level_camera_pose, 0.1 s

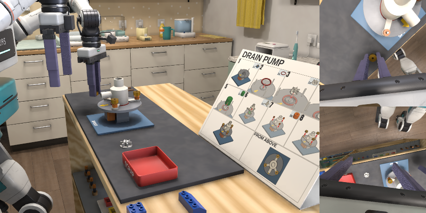R -267 198 854, 0 100 0, -4 0 100, 128. L -238 325 1136, 0 100 0, -28 0 -96, 23. Camera 416, 0 32 95, 100 0 0
R433550464500600500496500600128 L440581534500600500472500404023

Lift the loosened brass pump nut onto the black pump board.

L440583534500600500458500409000
